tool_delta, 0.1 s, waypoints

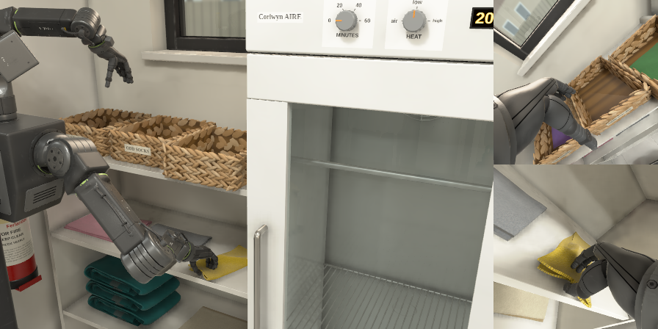R -145 805 1336, 17 97 18, 67 -24 70, 29, tips 12 19 104, 18 60 105, 4 60 105, -11 60 102, -23 62 92. L -396 212 1447, 0 100 0, -48 0 -88, 81, tips 13 10 103, 18 -89 104, 3 -90 105, -11 -90 102, -24 -88 86. Camera 1685, 0 32 95, 100 1 0

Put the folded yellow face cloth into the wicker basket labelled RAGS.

R500497499507500500507t500495500i500504500m500504500r500505500l500505500 L500500500
